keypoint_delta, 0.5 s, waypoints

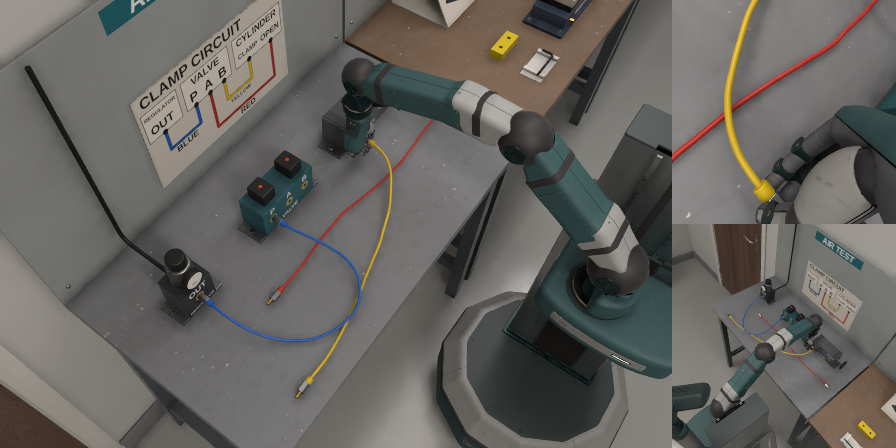R 65 1184 977, 30 80 52, -45 60 -66, 10, tips 15 33 124, 22 58 126, 4 58 125. Base. Camera 1238, -1 85 53, 100 1 0

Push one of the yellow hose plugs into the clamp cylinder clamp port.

R498500500490506498501494510t501521492i499485494m500494497 B500500500
